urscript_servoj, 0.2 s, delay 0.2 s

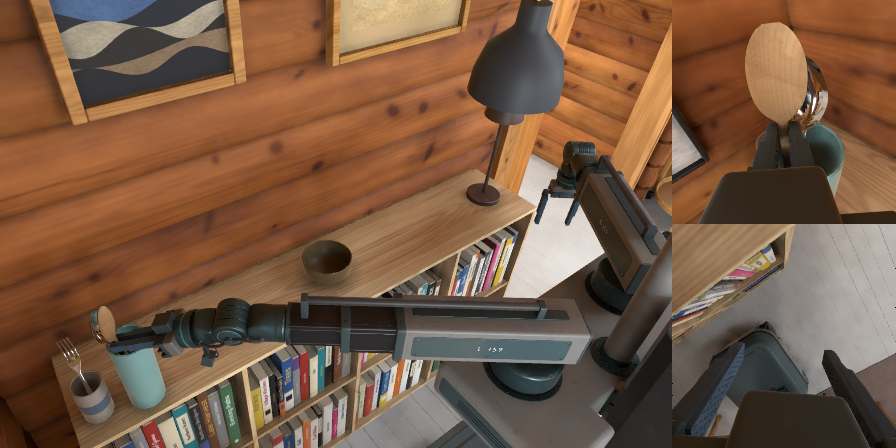R joints 38 3 3 0 -90 0, 370 -423 937, 0 0 -100, -62 -79 0, 80. L joints 54 73 73 5 -20 -6, 513 786 1094, 58 74 -34, 78 -62 0, 10. Torso joints 686. Camera -191 807 1893, 61 -46 -64, -58 -82 2
servoj([0.6688, 0.003, 0.003, -0.0027, -1.5666, -0.0027]) # right
rq_move(0) # right
servoj([0.9371, 0.073, 0.073, 0.0936, -0.3476, -0.1036]) # left
rq_move(224) # left
set_torso([0.686])

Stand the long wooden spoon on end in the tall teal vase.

servoj([0.9386, 0.073, 0.073, 0.0995, -0.3487, -0.1078]) # left
rq_move(180) # left
